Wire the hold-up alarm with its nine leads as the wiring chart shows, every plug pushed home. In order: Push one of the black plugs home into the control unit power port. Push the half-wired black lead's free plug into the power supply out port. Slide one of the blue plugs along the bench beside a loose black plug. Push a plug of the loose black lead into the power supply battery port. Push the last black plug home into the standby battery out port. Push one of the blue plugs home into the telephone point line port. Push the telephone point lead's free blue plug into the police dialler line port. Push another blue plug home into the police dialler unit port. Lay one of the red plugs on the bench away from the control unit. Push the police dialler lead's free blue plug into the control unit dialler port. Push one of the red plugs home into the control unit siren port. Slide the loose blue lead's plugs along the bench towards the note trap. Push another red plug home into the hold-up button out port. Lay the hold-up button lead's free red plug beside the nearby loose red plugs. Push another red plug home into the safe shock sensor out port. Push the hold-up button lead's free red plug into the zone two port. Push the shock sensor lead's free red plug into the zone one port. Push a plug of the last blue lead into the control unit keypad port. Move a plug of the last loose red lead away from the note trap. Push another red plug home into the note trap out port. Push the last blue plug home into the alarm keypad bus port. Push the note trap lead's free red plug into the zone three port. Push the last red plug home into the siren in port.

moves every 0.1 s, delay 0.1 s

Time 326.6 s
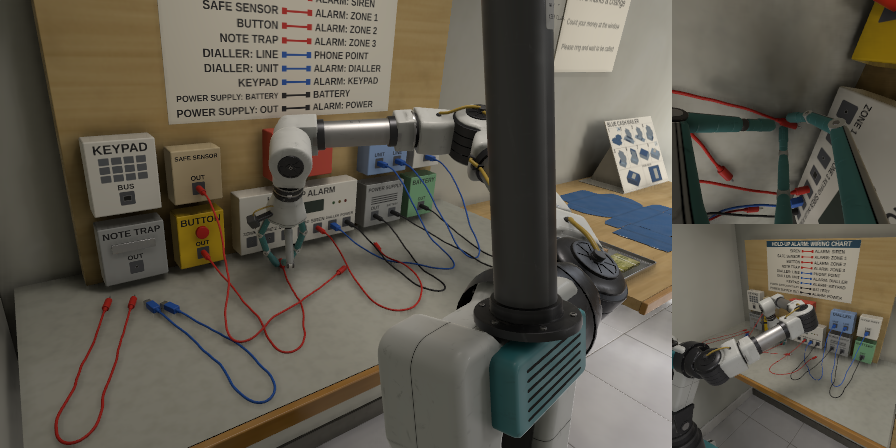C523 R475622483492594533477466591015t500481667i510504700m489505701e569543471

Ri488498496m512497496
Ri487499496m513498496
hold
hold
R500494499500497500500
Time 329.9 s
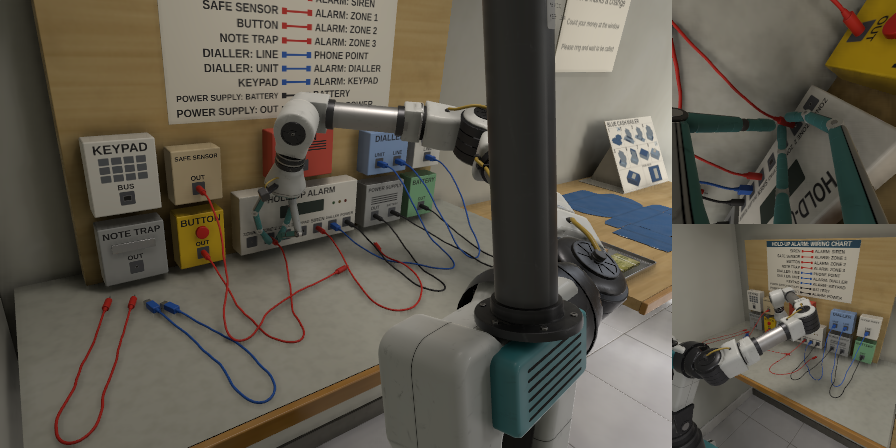C523 R470612493483595527447468579013t500481667i510502700m490501700e572544471

hold
R501499497
R502500495
R503499495
R502499496
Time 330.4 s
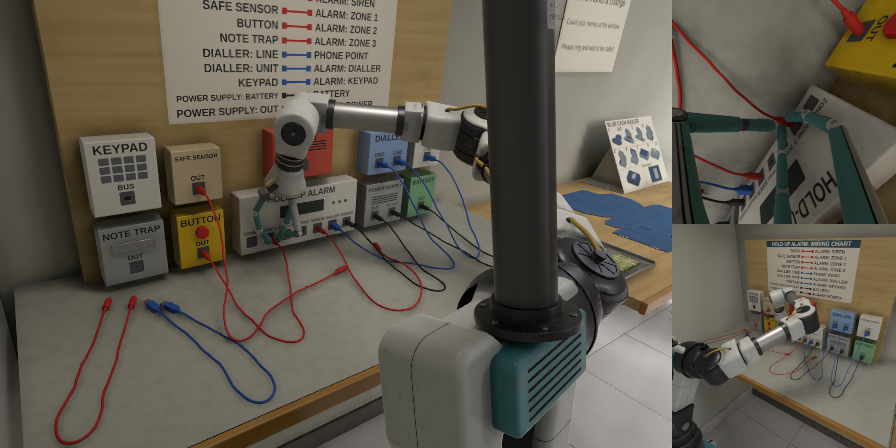C523 R470612492482595527447468579014t500481667i510503700m490503701e573544471

hold
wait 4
R501498497
hold
hold
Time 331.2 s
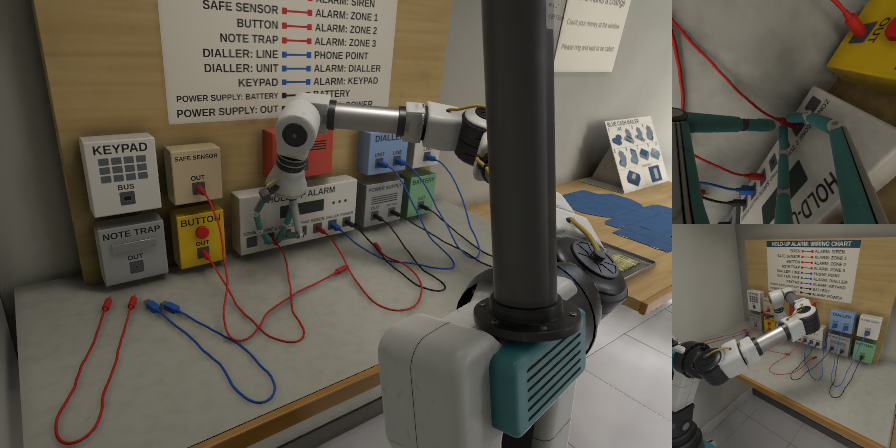C523 R471612492482595527447468579015t500481667i510505701m490505701e573544471

R500498498
hold
hold
Ri506504500m494504500
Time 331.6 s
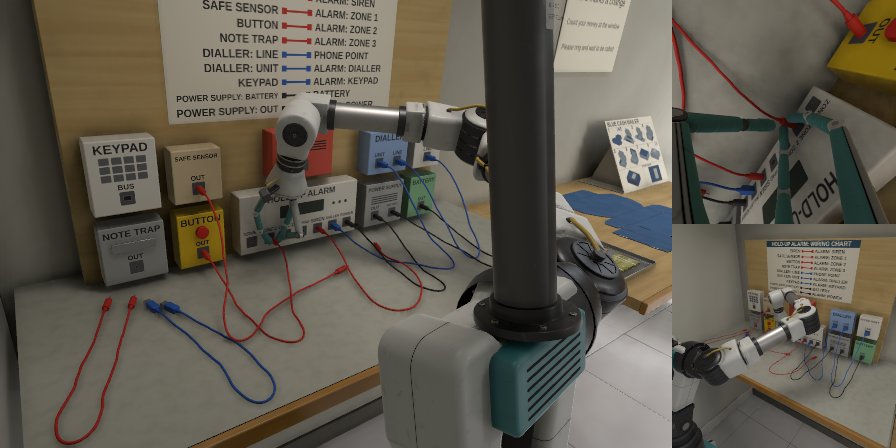C523 R471612491482595527447468579015t500481667i510505701m490505701e573544471

Ri506503499
Ri505503499m495503499
Ri503502500m497501499
Ri501500500m500500499
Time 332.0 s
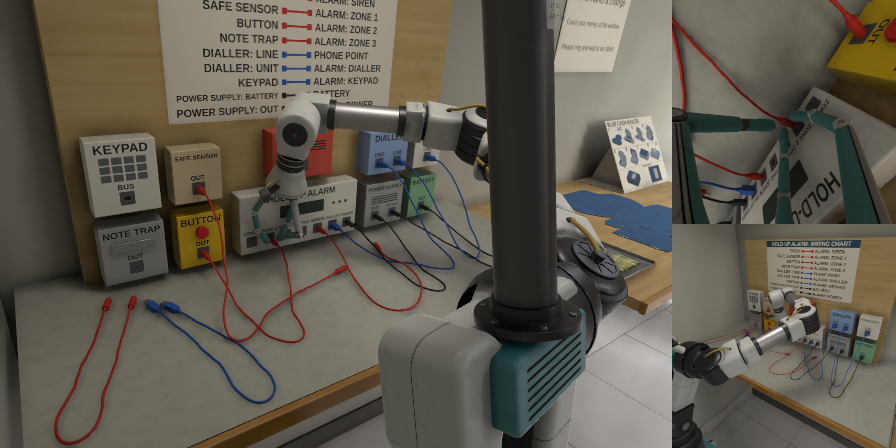C523 R471612491482595527447468579024t500481667i515509700m484509700e573543471

hold
hold
Ri499500500
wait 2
R504501493501500501500
R508503489502500501500
R508503489
R505501492501501501500
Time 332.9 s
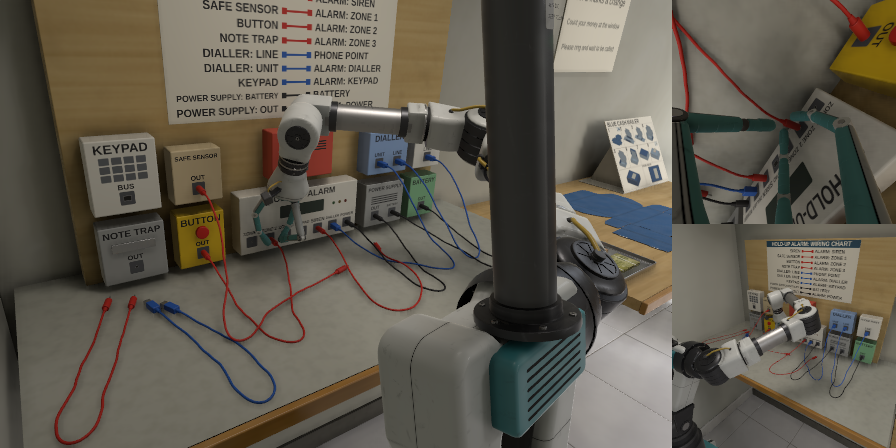C523 R472613489482594528447466578023t500481667i515509700m484509700e575544471

R501500496
hold
hold
Ri491495498m507496500
Ri489494497m511494497
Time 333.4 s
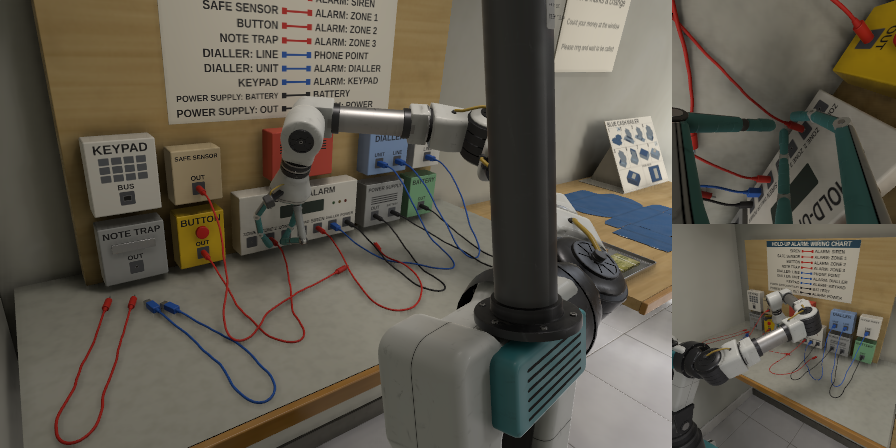C523 R473613489481594529448466578023t500481667i515509700m485509700e576544471

Ri489494497m511494497
Ri490494497m511494496
Ri489494496m512494495
Ri487494495m513494495
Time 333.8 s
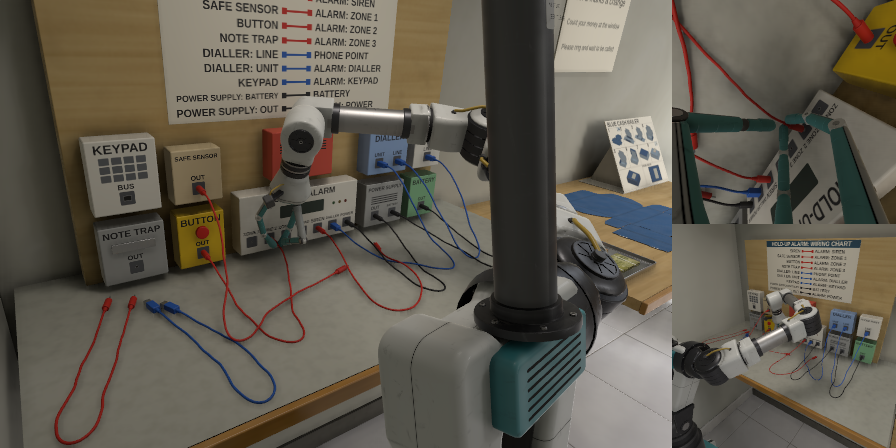C523 R472613489481594528448466579011t500481667i507503698m492503699e576544471

Rm514495495
Ri486496495m514496495
Ri486497495m515498495
Ri485498494
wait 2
R499498500
R498496503
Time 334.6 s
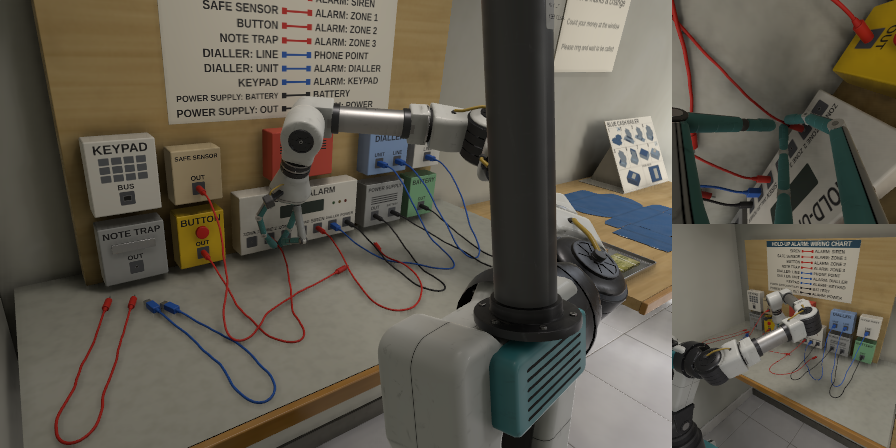C523 R472614489481594528448466578010t500481667i507503698m493504699e576544471

R495496506
R493496508
R492497510
R491497511
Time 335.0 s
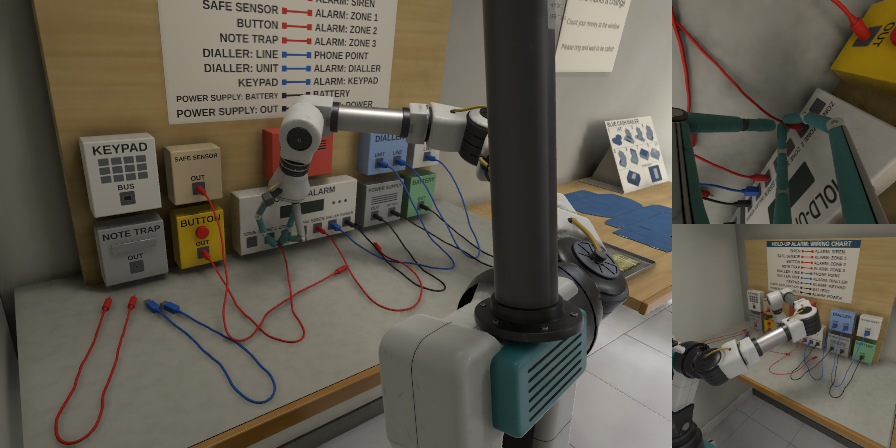C523 R471613490482594528448466579009t500481667i507498697m493498698e574544471

R490497512i486504496m514504496
R490497512i490506498m510507498
R491498512i491508499m510508499
R493499510i492510500m509511500
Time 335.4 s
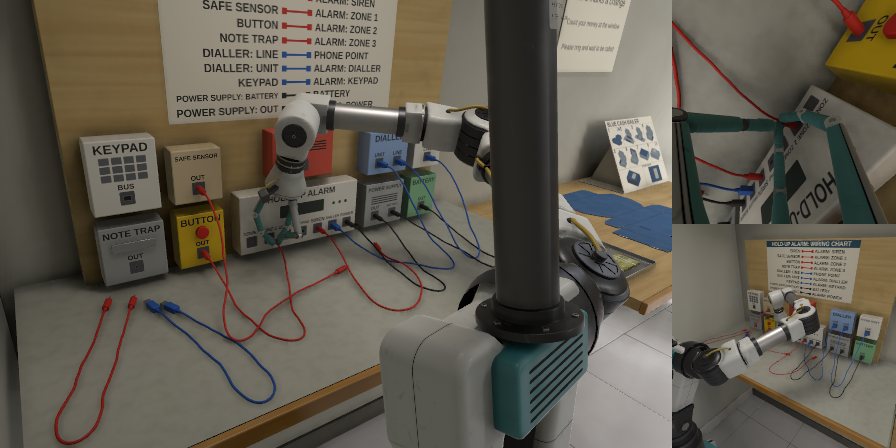C523 R470612493482594528448467579014t500481667i506492695m492492696e572544471

R495499509i494514501m508514501
R496498509i488510499m512510499
R496497508
R496496507
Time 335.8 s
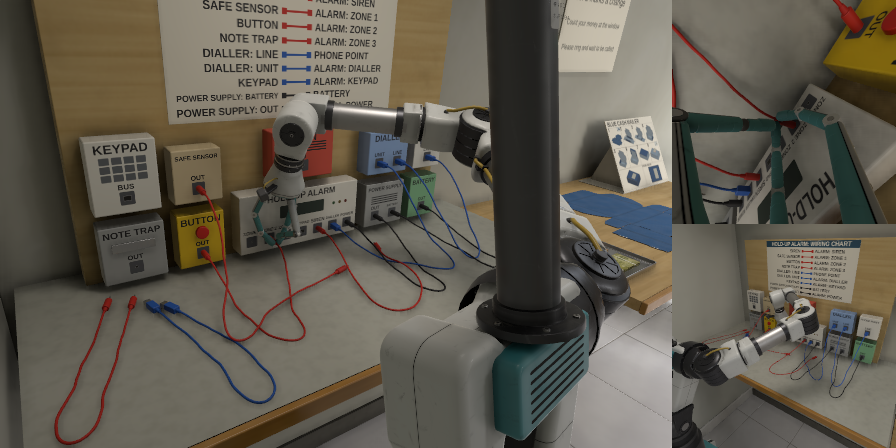C523 R469612494482595527448467579018t500481667i507488694m493488695e571545471

R496497505
R496498504502500501500
R501499498e504498500
R506499492e509498500
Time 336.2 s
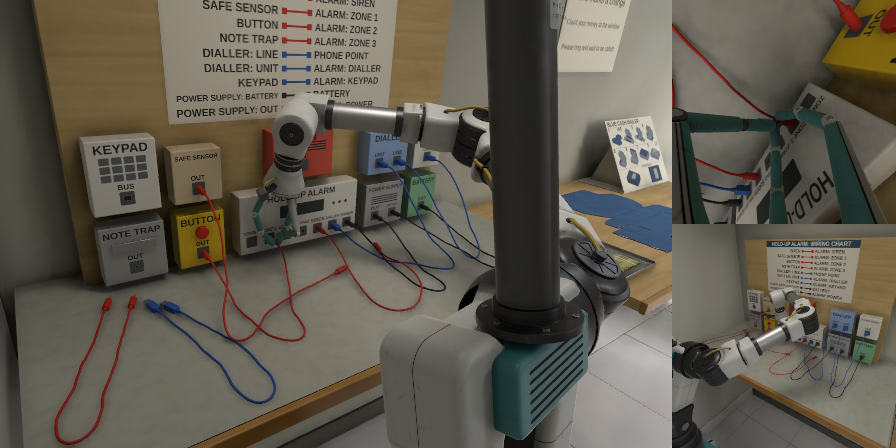C523 R469612494482594528448467578018t500481667i507488695m493488695e572544471

R510500488e511498500
R511500486e513498500
R509500488i487504497m512504497e508499500
R506500491i487497495m512497495e506502501
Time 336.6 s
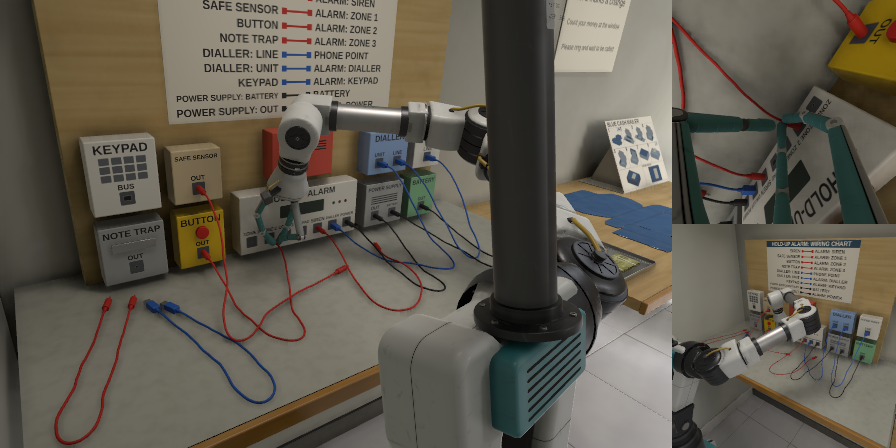C523 R472613490481594529448465578009t500481667i507502698m494502698e575543471

Rm511494495e502503501
Ri487496495m510496496
Ri488498496m509499497
Ri488499496
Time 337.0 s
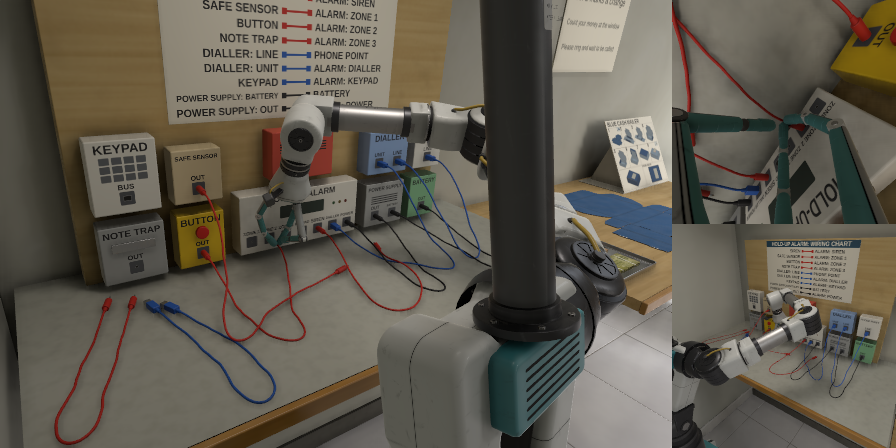C523 R472613490481594529448465578009t500481667i506503698m495503698e576543471

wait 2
Ri506503499m495503499
hold
Ri506502499m494502499
Ri507503501m491504501
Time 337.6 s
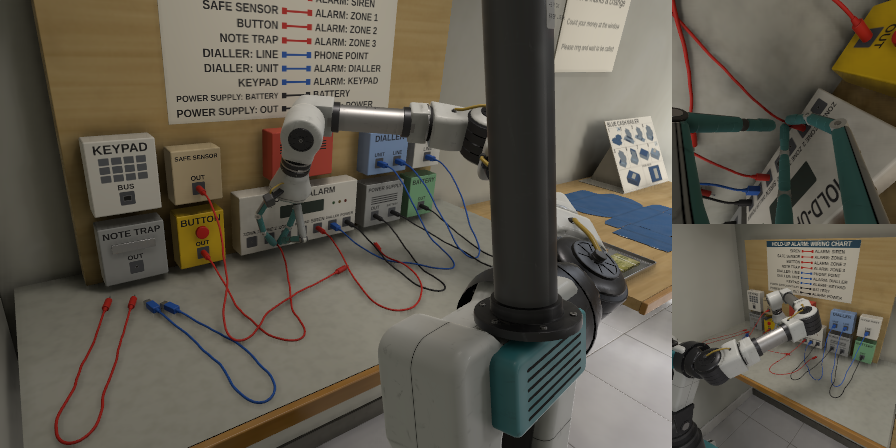C523 R473613489481594529448466578015t500481667i511506697m491506697e576543471

Ri504502502m494503502
Rm497502502
Ri500501501
hold
hold
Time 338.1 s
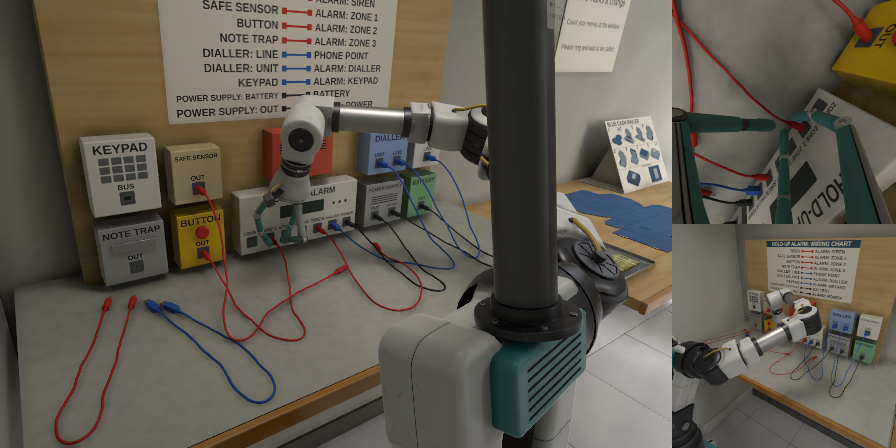C523 R473613489481594529448466578023t500481667i515509699m485509699e576543471

R501494498
R502490497500501500500
R504485495500506500500
R506484492500512500500
R511485490500517500500
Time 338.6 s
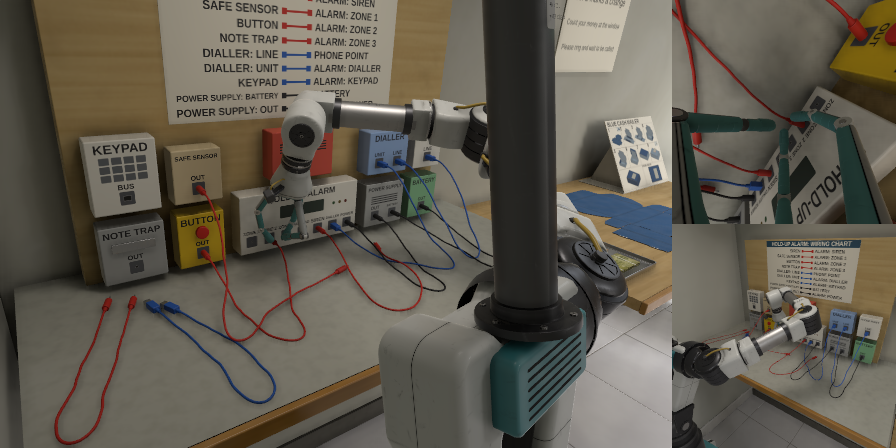C523 R474609488483594530452466581023t500481667i515509699m485509699e576541470

R517487489500521500500
R523490489500523500500
R526493488500524500500e507492497
R527496488500524500500e508492497
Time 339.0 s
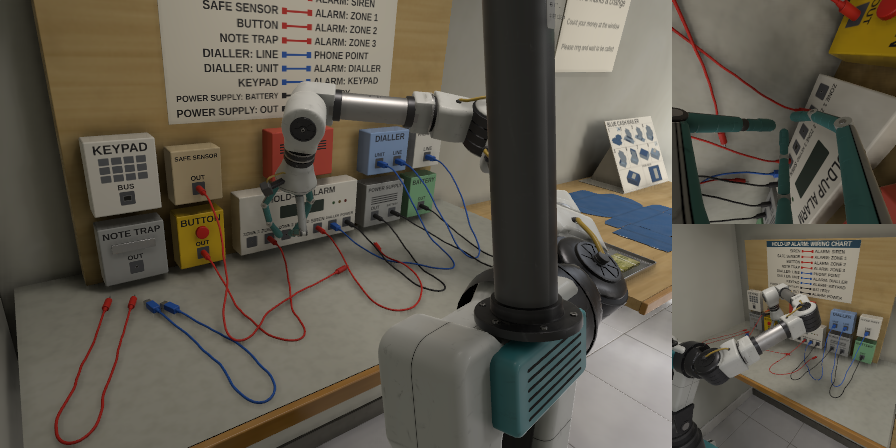C523 R480606485490594533473466590023t500481667i515509699m485509699e577538469

R528497488500524500500
R527498489500524500500
R526498489500524499500
R525500491500523499500
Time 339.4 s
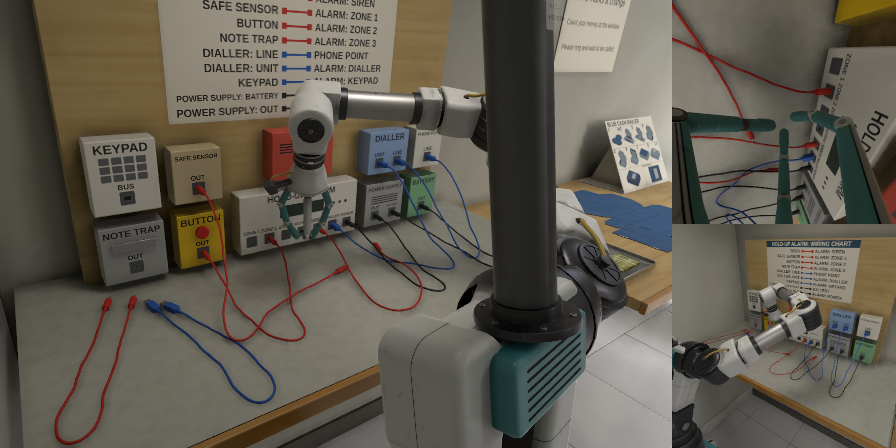C523 R490606482499594534498466594023t500481667i515509699m485509699e579536468

R524500491500523499500
R523499492500523500500
R521499492500524500500
R519499493500524500500e501498499
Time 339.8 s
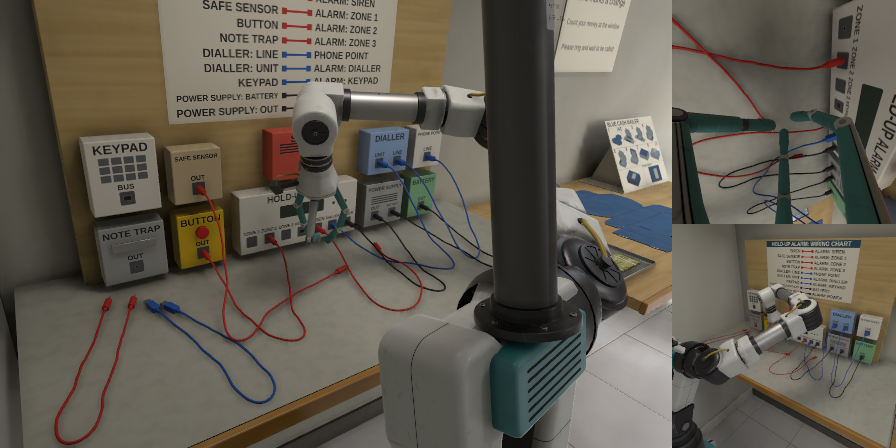C523 R498606479507594533522466591023t500481667i515509699m485509699e581535468

R517500494500524499500e500497499
R516500495500524499500e500497499
R515500495500523500500
R513499495500522500500
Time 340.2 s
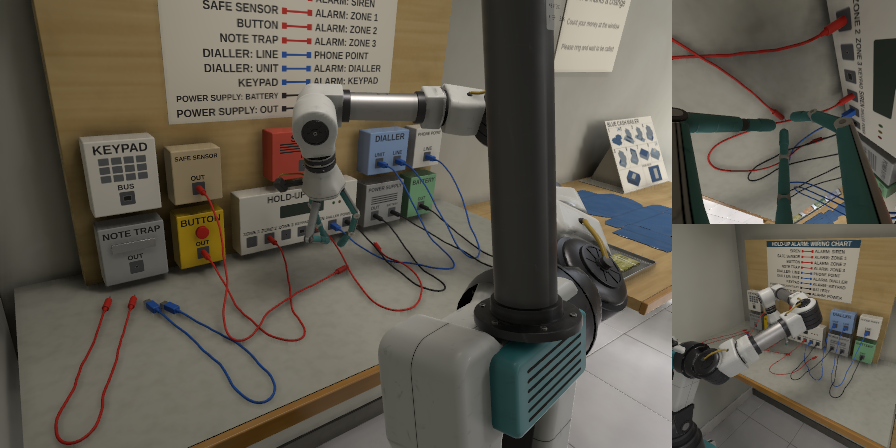C523 R504607477516594530545466583023t500481667i515509699m485509699e580534467

R511499496500520500500
R509499496500514500500
R508500497
hold
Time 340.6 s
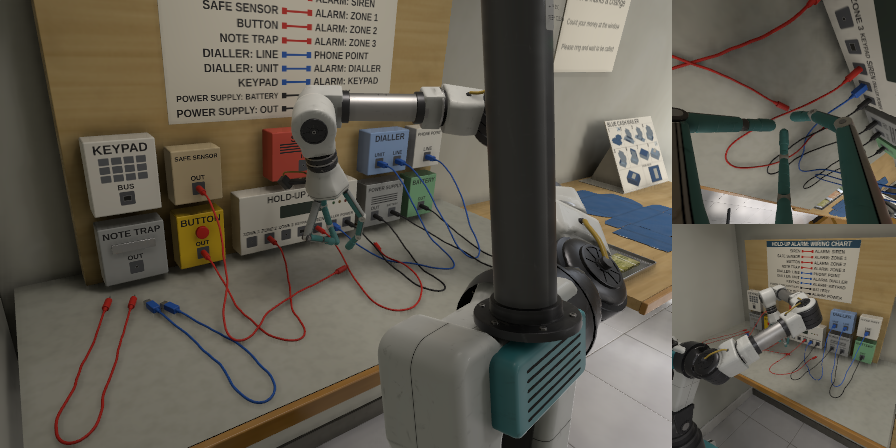C523 R508607476521594527559466573023t500481667i515509699m485509699e580534467

hold
hold
hold
R498512501
R496525503
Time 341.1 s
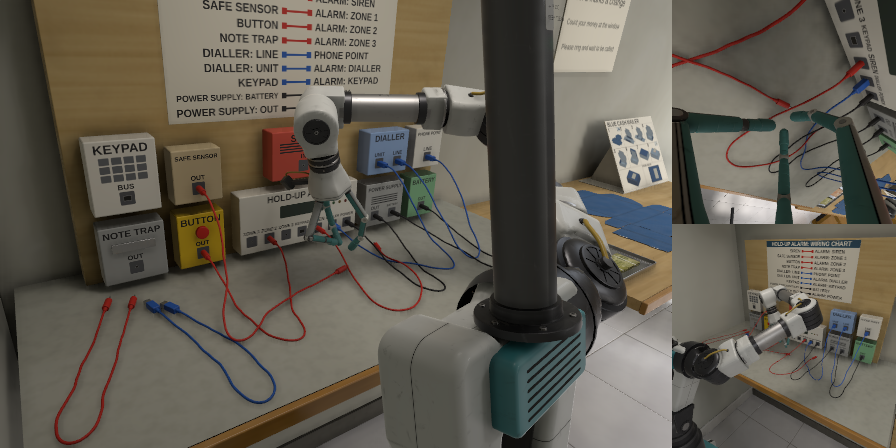C523 R508607476521594527559466573023t500481667i515509699m485509699e581534467

R496537504
R496538503
R498531502e495514505
R499523500e498508503
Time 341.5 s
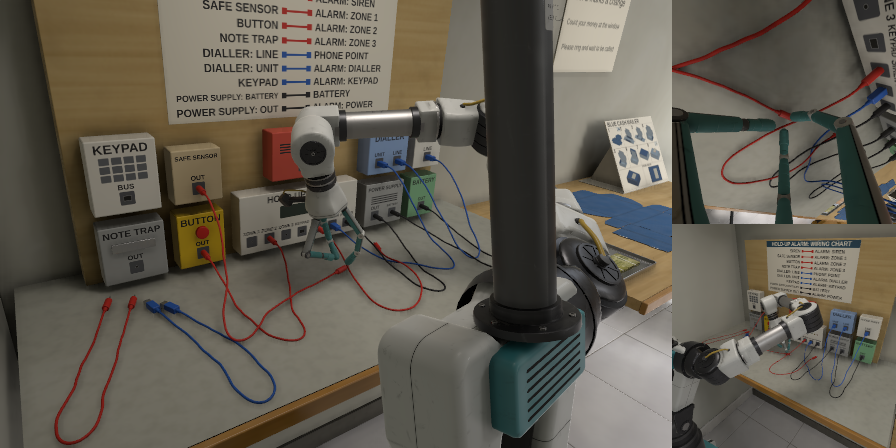C523 R507619478522594526559466573023t500481667i515509699m485509699e579539469

R499513500e499505502
R500506499
hold
hold
